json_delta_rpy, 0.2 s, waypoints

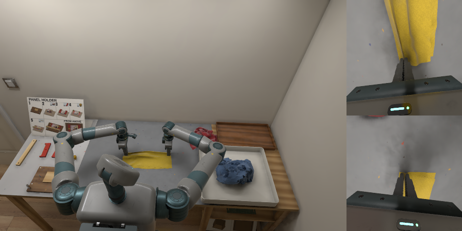R 606 -171 15, -5 0 -100, -100 -2 5, 7. L 588 134 15, -5 0 -100, -100 -5 5, 3. Base. Camera -354 -232 1349, 71 2 -70, 5 -100 2

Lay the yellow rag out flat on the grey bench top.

{"right": {"position": {"x": 0.3, "y": -0.2, "z": -2.9}, "rotation": {"roll": -0.2, "pitch": 0.2, "yaw": 0.0}}, "left": {"position": {"x": 0.7, "y": 0.2, "z": -2.4}, "rotation": {"roll": 0.2, "pitch": 0.2, "yaw": 0.0}, "grip": 0.00}}
